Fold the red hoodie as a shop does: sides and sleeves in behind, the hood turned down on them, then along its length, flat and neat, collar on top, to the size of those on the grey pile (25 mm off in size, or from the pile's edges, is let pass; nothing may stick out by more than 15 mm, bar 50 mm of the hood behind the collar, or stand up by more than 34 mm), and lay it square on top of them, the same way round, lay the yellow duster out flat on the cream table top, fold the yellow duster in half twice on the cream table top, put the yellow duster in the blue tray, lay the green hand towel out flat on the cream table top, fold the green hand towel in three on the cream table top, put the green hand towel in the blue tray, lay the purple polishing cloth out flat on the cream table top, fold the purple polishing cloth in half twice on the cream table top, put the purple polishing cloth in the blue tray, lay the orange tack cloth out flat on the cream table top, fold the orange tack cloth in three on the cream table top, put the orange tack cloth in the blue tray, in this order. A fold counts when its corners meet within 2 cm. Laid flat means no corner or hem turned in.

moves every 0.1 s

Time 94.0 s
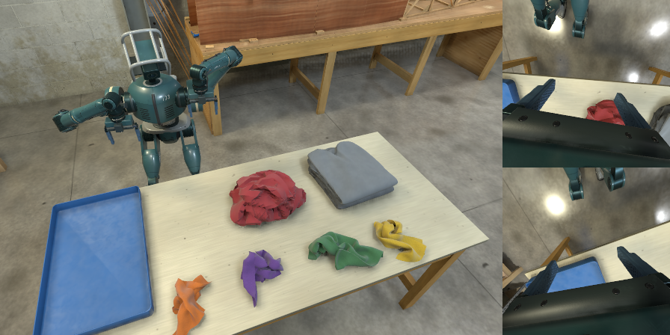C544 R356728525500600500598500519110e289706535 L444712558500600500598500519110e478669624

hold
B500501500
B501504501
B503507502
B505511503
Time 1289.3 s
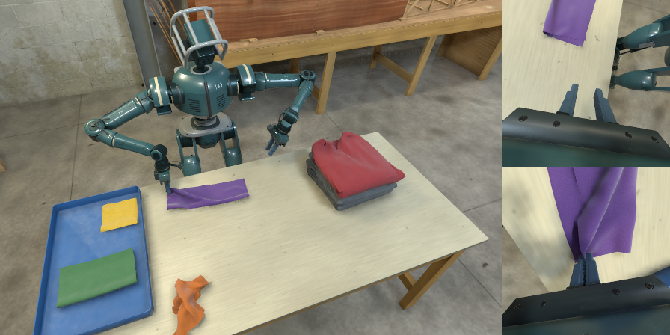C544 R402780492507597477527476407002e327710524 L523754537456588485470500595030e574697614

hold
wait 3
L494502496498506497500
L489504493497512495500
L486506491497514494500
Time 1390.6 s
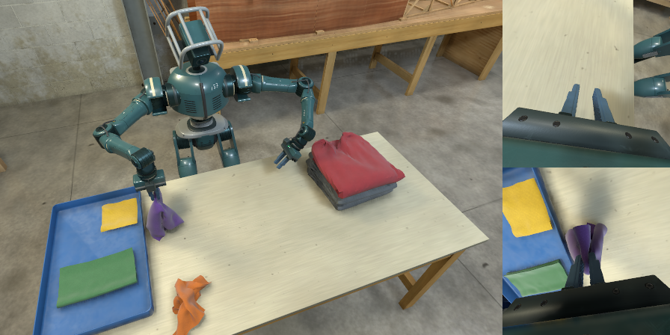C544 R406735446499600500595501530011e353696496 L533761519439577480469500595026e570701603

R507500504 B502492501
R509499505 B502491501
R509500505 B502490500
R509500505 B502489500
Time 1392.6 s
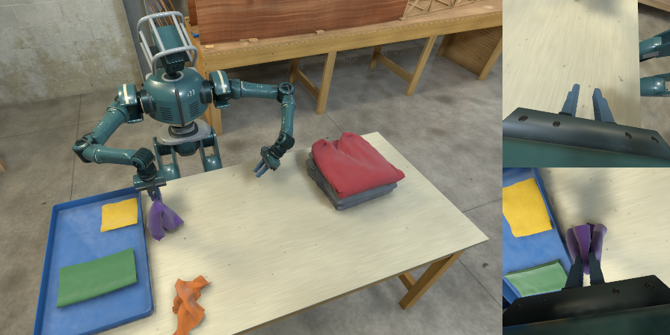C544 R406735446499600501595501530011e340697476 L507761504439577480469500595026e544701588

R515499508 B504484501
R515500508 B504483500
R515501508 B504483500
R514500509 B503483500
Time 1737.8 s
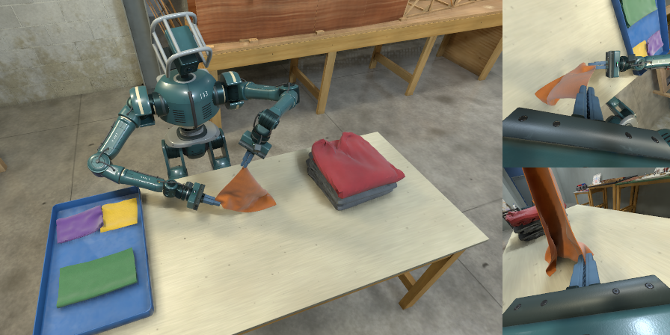C544 R468755456596527489488500401002e345718476 L495705462459590488415467541002e543673538

R492486499500485500500 L503492502497508499500
R492485498500486501500 L503492502497507498500
R492484498500487503500 L503492502497507498500
R492483498500488503500 L503492502498507498500
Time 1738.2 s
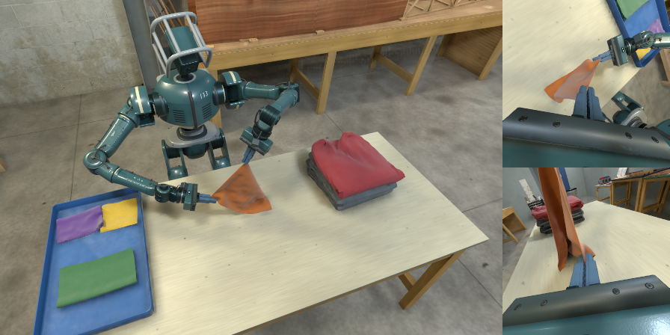C544 R464749455595529509510500400002e344713475 L496702463459591488420471552002e543672538

R492483498499488503500 L503492502498507498500
R492483498499488503500 L502492502497507498500
R493483498500489504500 L502491502497507498500
R492480497498492507500 L503490502497509498500
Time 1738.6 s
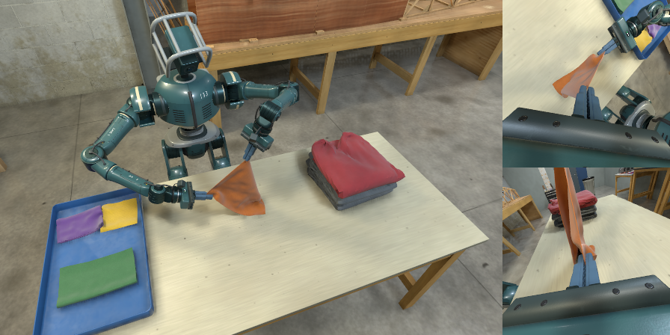C544 R461741454591534526527500404002e345706473 L497698464461591489425476562002e542670538

R490476497497495511500 L503489502496510498500
R488475497496497513500 L503488503496510497500
R488474497496498513500 L503487504496511497500
R489472497496499513500 L502488503496511497500
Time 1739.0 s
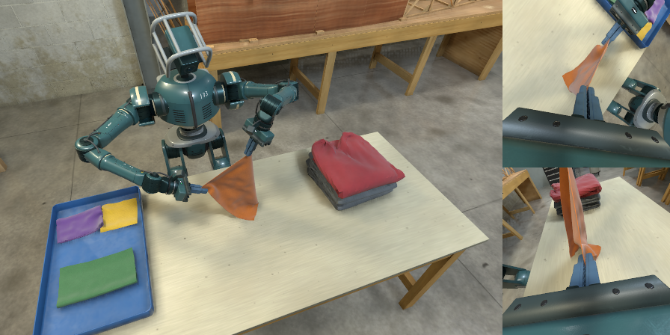C544 R457731453583549528532499405002e345691472 L498694465463592490434482573002e541669538

R490472497496499513500 L502489502496511497500
R490471498496499513500e504463504 L502489503496511497500
R489470498496500513500 L501490502495510497500e498493502
R490470498496500512500 L501490502496510497500
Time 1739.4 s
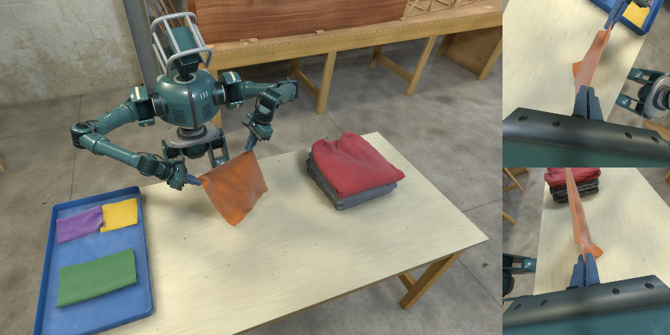C544 R451717452570568524533500406002e347675473 L498688466466593489448491585002e540666538

R491470498496500511500 L501490503496511498500
R492470498496500511500 L500491502496511498500
R492470500497500511500 L500490502496510497500
R493471500497500510500 L499490502497507498500
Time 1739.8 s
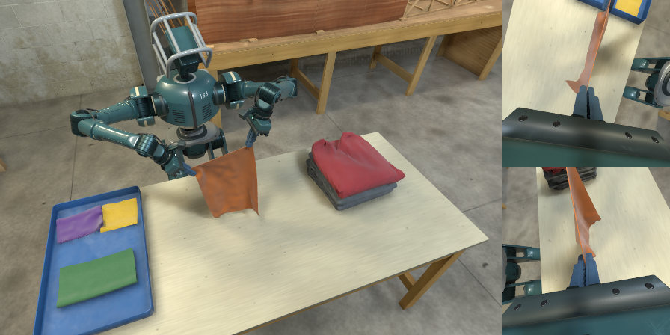C544 R448703451557580520533500405002e350664476 L498684467467594489463498593002e539664538

R494471499497499510500 L498490502499503499500
R494470499497499510500 L499491502500502499500
R494469500497500509500 L499491501
R495469500497500508500e514478509 L497490501
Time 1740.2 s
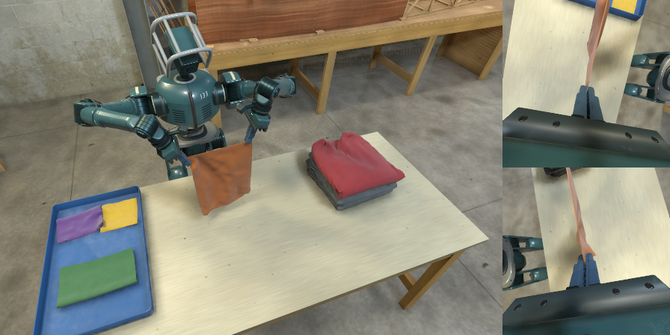C544 R445690451544588516533500406002e356655479 L498680468468594489467500594002e538662537

R495469499497500508500 L497489501
R495469499497500508500 L497490501
R496471499498500507500 L497491501
R498483499499500504500 L499494501
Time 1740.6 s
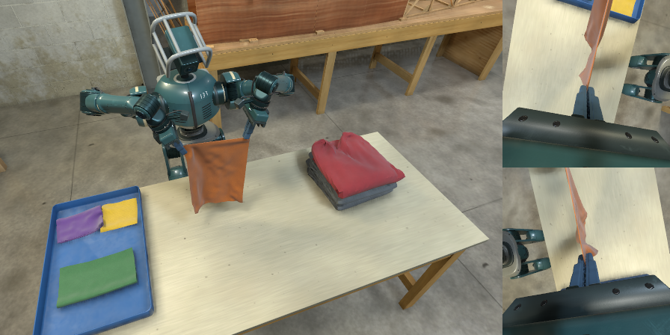C544 R443678450535593512533500406002e363647482 L496675468468594489467499594002e536660536

R499495499 L500498500
R499500499
hold
hold
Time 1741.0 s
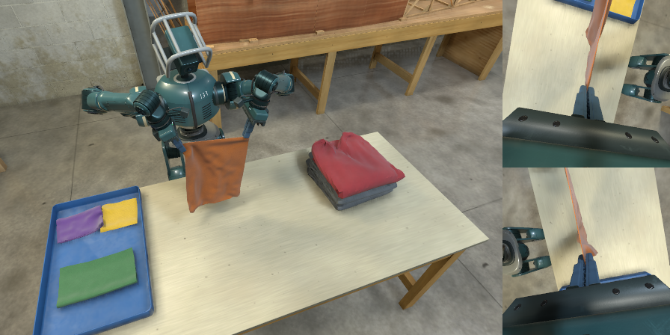C544 R443675450533594511533500406002e364646483 L496674468468594489467499594002e536660536

hold
hold
hold
hold
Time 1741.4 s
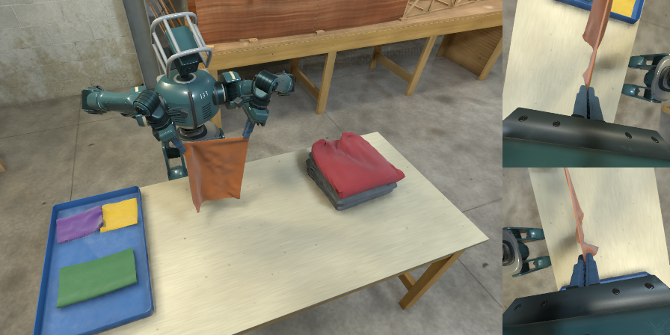C544 R443675450533594511533500406002e364646483 L496674468468594489467499594002e536660536

hold
hold
hold
hold
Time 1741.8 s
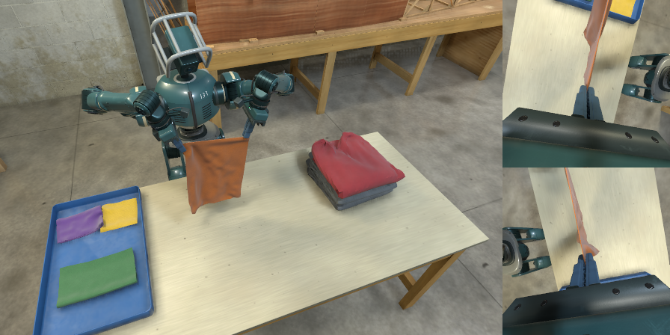C544 R443675450533594511533500406002e364646482 L496674468468594489467499594002e536660536

hold
hold
hold
hold
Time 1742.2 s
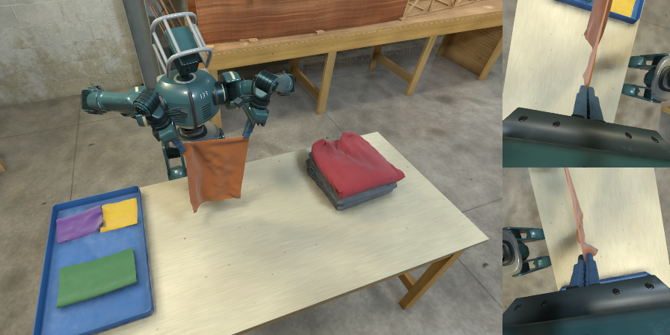C544 R443675450533594511533500406002e364646482 L496674468468594489467499594002e536660536

hold
hold
hold
hold
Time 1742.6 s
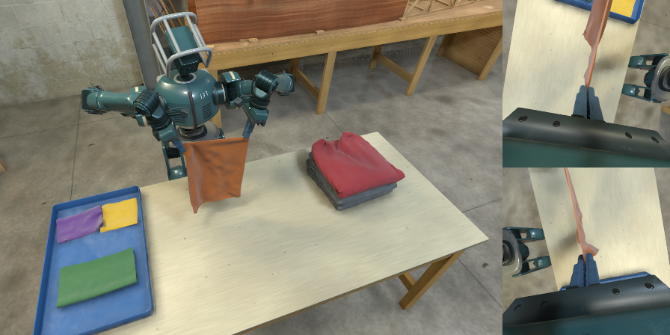C544 R443675450533594511533500406002e364646482 L496674468468594489467499594002e536660536

hold
hold
hold
hold
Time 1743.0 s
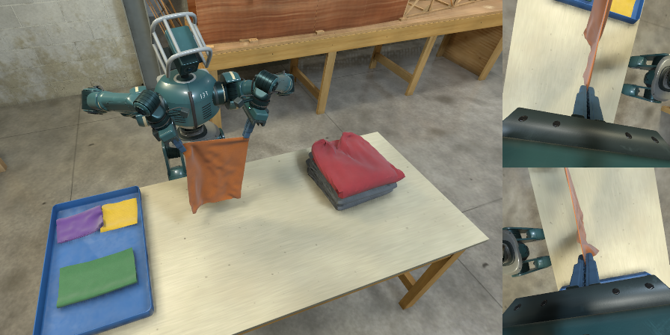C544 R443675450533594511533500406002e364646482 L496674468468594489467499594002e536660536

hold
hold
hold
hold
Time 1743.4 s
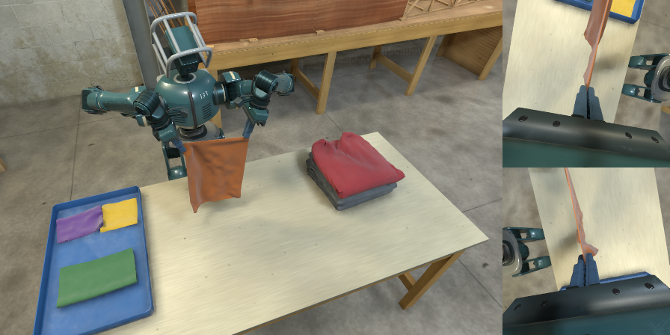C544 R443675450533594511533500406002e364646482 L496674468468594489467499594002e536660536

hold
hold
R500501499499500500500 L501501499499501499500
R503507491495500500500 L504504491496500497500
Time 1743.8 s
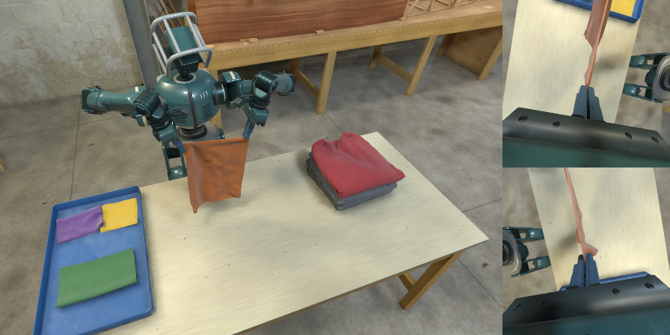C544 R443675450533594511533499406002e364646482 L496675468468594489467500594002e536660536

R506514483491500500500 L507507483493499495500
R507517479490500500500 L508510479491500494500
R507517478489501500500 L507510479491500493500
R507516478489501500500 L507509480491500493500
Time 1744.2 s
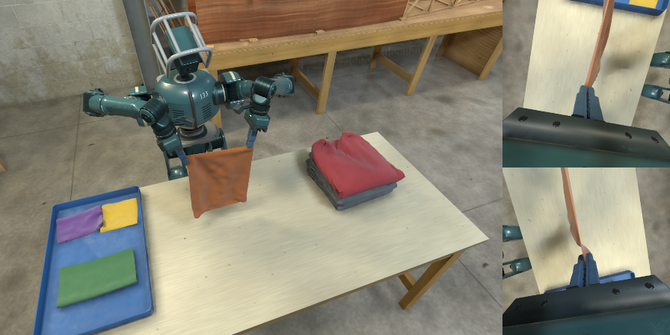C544 R446683440533594495532484407002e365648481 L500679459478595476467516593002e535661535

R507516478489500500500e504500499 L507509479491500494500
R508516478489500500500 L508509478491499494500
R508515479489501500500 L508509479491499494500
R506515482491501500500 L507510482493499494500
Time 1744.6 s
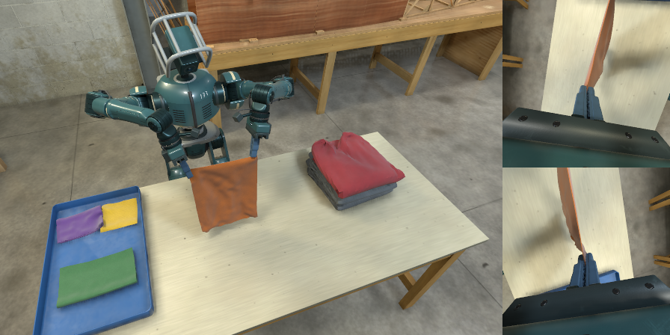C544 R450690431533592480531469410002e367649480 L503683449487592463469531590002e535662534

R504514484493501501500 L506512484494499495500
R504514485493501501500 L505514484495499495500
R505514485493501501500 L506514485496498495500
R504514485494502501500 L505514486496498495500
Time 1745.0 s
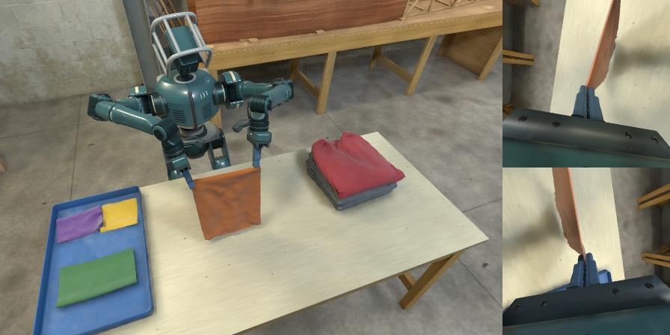C544 R452696424531590470531461413002e369650479 L506689443495590457470540587002e535665532

R504514485494502501500 L504515485495499495500
R504513485493501501500 L504514485495499495500e499502498
R503513486494501501500 L504513486496499496500
R502512491496501501500 L503512491497499498500
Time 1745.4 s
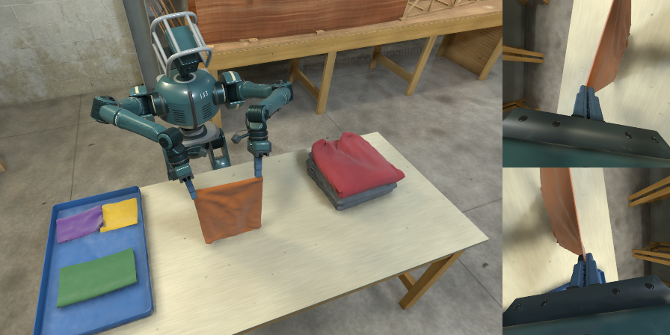C544 R453702419529588462530454416002e373652478 L507695437501588452471547584002e534666531

R501512495 L502512496
R501512498 L501511498
R501511499 L500510498
R500507499 L500506498
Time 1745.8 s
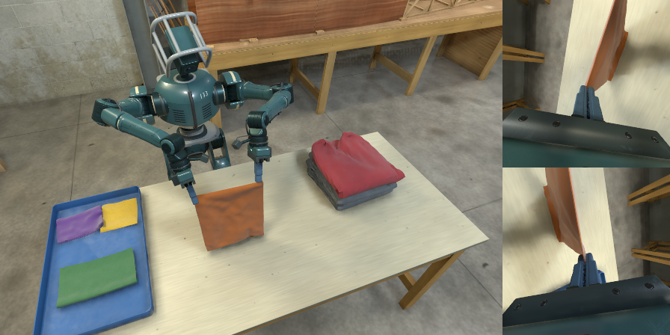C544 R454707417528588461530453417002e373654476 L508700435502587451471548583002e535668530

R500503500 L500503499
R500501500 L500502500
R500502500
R500502500 L501502500
